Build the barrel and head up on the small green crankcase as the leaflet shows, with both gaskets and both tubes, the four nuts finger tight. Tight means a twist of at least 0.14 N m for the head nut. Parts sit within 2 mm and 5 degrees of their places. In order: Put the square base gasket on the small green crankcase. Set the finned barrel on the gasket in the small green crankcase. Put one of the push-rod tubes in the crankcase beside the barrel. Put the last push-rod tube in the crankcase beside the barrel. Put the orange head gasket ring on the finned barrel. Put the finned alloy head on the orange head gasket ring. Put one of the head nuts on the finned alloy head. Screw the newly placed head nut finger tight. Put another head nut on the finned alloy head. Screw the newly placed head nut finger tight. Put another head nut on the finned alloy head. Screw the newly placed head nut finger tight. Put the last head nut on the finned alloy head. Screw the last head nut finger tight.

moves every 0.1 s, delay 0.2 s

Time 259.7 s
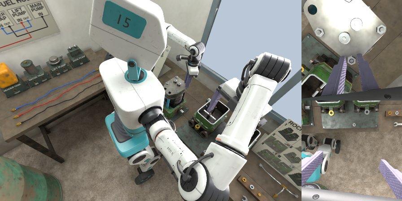C554 R571631318500600500549500413128e533598264 L564692421500600500469500595025e511621473

L500499500500444500500e496487496
L500500500500444500500
L500500500500445500500
L499500500500447500475
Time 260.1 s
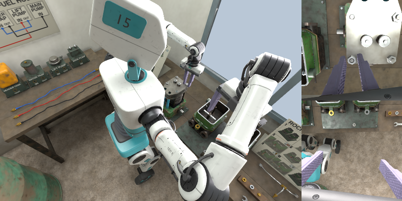C554 R571631318500600500549500413128e533599264 L564692421500600500413500550025e509617472

L500500500500456500500
L500500500500468500500
L500500500500483500500
hold
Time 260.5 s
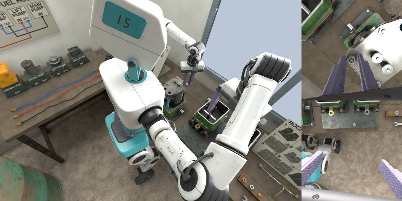C554 R571631318500600500549500413128e533598264 L564692421500600500403500476016e508613470

hold
hold
hold
L500500500500522500500
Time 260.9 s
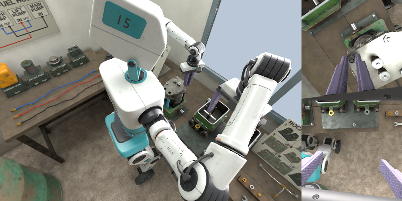C554 R571631318500600500549500413128e533598264 L564692421500600500404500471016e508612470

L500500500500545500500
L500500500500553500500
L500500500500553500500
L500500500500553500500
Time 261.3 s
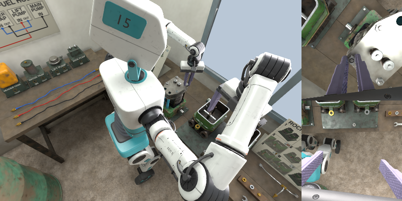C554 R571631318500600500549500413128e533599264 L564692421500600500406500534016e509616471

L500500500500553500500e502508503
L500500500500553500500
L500500500500553500500
L500500500500553500500
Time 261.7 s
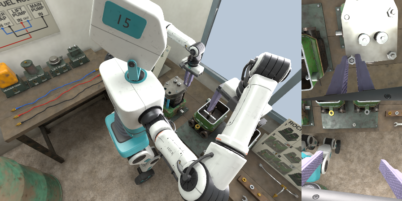C554 R571631318500600500549500413128e533598264 L564692421500600500459500591016e510620473

L500500500500553500500
L500500500500553500500
L500500500500553500500
L500500500500553500500
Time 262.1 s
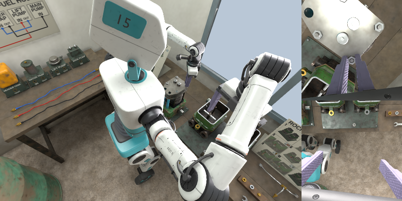C554 R571631318500600500549500413128e533598264 L564692421500600500527500596016e511625474

L500500500500553500500e501505501
L500500500500554500500
L500500500500554500500
L500500501500553500500
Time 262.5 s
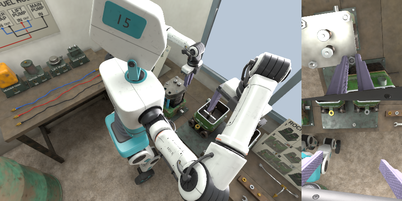C554 R571631318500600500549500413128e533598264 L564692421500600500588500547016e512628475

L500500501500553500500
L500500501500553500500
L500500500500553500500
L500500500500553500500
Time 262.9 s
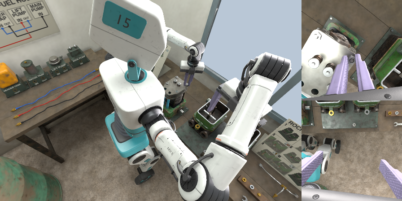C554 R571631318500600500549500413128e533598264 L564692421500600500595500469016e513632475

L500500500500553500500
L500500500500553500500e501503500
L500500500500554500500
L500500500500554500500
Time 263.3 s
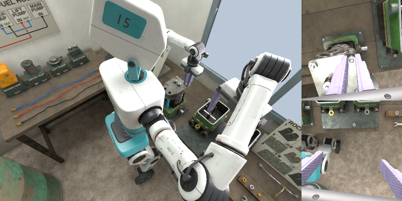C554 R571631318500600500549500413128e533598264 L564692421500600500534500406016e513634475

L500500500500549500514
L500500500500531500509
hold
hold
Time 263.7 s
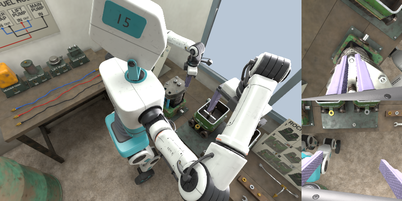C554 R571631318500600500549500413128e533598264 L564692421500600500477500403016e514636475

hold
hold
hold
hold
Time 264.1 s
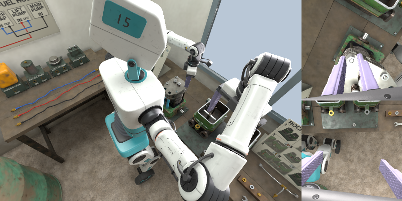C554 R571631318500600500549500413128e533598264 L564692421500600500477500403025e514636475

L500500500500477500500
L500500500500454500500
L500500500500445500500e498492500
L500500500500445500500
L500500501500445500500
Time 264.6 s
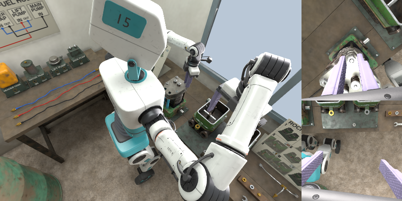C554 R571631318500600500549500413128e533598264 L564692421500600500531500405025e513634475

L500500500500445500500
L500500500500444500500
L500500500500444500500
L500500500500445500500
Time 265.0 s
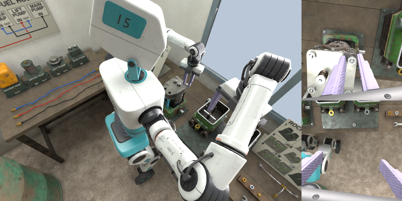C554 R571631318500600500549500413128e533598264 L564692421500600500591500460025e513632475

L500500500500445500500e498491499
L500500500500445500500
L500499500500445500500
L500500500500445500500
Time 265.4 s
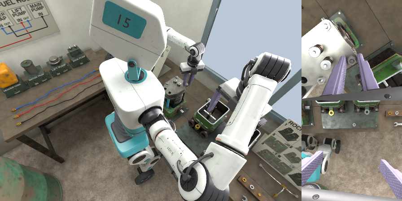C554 R571631318500600500549500413128e533599264 L564692421500600500591500541025e512629475

L500500500500445500500
L500500500500444500500
L500500499500444500500e497488498
L500500500500445500500
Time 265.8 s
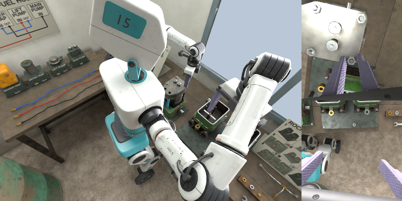C554 R571631318500600500549500413128e533598264 L564692421500600500531500595025e511626474

L500499500500445500500
L500500500500445500500
L500500500500445500500
L500500500501445500500
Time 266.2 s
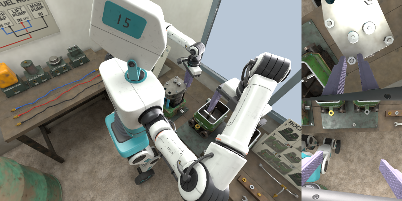C554 R571631318500600500549500413128e533598264 L564692421500600500441500581025e510621473

L500500500501445500500
L500500500500445500500
L500500500500446500475
L500500500500456500500e497487494
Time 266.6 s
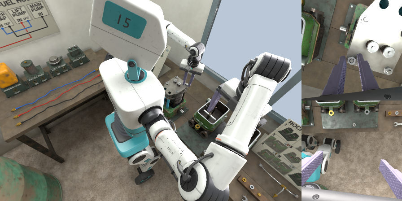C554 R571631318500600500549500413128e533598264 L564692421500600500402500521025e509617472

L500500500500468500500
L500499500500483500500
hold
hold
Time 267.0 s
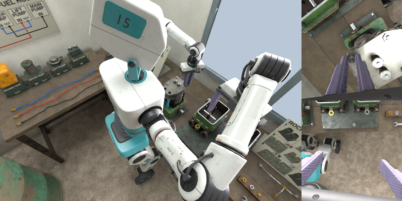C554 R571631318500600500549500413128e533598264 L564692421500600500404500472016e508613470

L500500500500500500500
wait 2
L500500500500523500500
L500500500500545500500
L500500500500552500500
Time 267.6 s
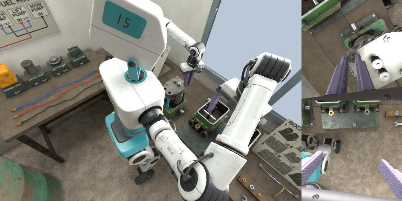C554 R571631318500600500549500413128e533598264 L564692421500600500400500494016e509613470

L500500500500553500500
L500500500500553500500
L500500500500553500500
L500500500500553500500
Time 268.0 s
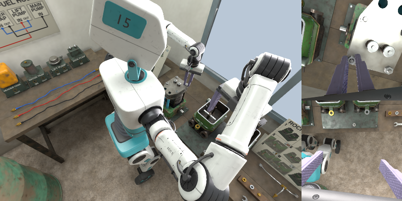C554 R571631318500600500549500413128e533598264 L564692421500600500420500560016e510619472

L500500500499553500500
L500500500499553500500
L500500500500553500500
L500500500500553500500e501506502
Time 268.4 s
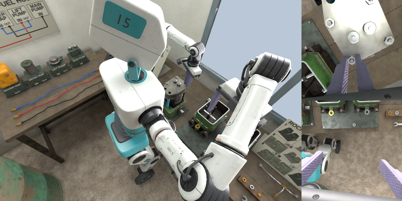C554 R571631318500600500549500413128e533598264 L564692421500600500487500599016e511624474

L500500500500554500500
L500500500500554500500
L500500500500553500500
L500500500500553500500
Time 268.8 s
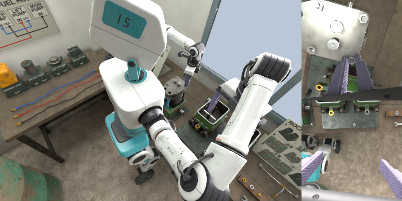C554 R571631318500600500549500413128e533598264 L564692421500600500563500577016e512627475

L500500500500553500500
L500500500500553500500
L500500500500553500500
L500500500500553500500
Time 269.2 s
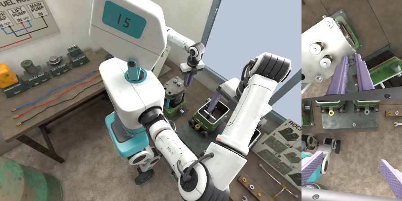C554 R571631318500600500549500413128e533598264 L564692421500600500600500508016e512631475

L500500500500554500500e501503500
L500500500500554500500
L500500500500553500500
L500500500500553500500
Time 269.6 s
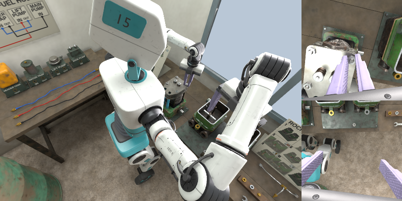C554 R571631318500600500549500413128e533598264 L564693421500600500575500434016e513633475

L500500500500553500500
L500500500500553500500
L500500500500550500515
L500500500500531500509
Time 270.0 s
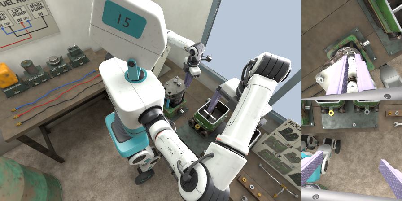C554 R571631318500600500549500413128e533598264 L564693421500600500504500400016e513636475

L500500500500511500500
hold
hold
hold
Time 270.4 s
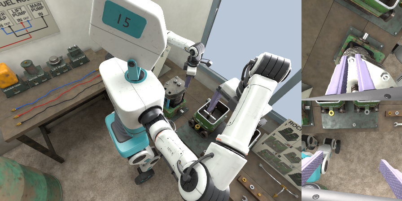C554 R571631318500600500549500413128e533598264 L564693421500600500476500403026e514637475

hold
hold
L500500500500477500500
L500500500500453500500
L500500500500445500500e498492500
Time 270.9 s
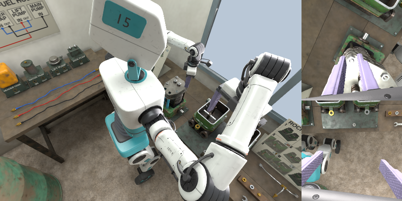C554 R571631318500600500549500413128e533598264 L564693421500600500490500401025e514636475

L500500500500445500500
L500499500500445500500
L500499500500445500500
L500500500500444500500
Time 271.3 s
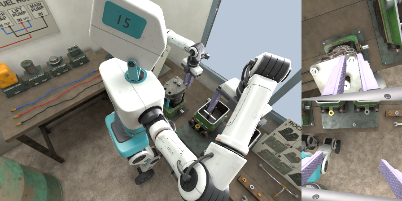C554 R571631318500600500549500413128e533598264 L564693421500600500567500426025e513633475

L500500500500444500500
L500500500500445500500
L500500500500445500500e498490499
L500500500499445500500
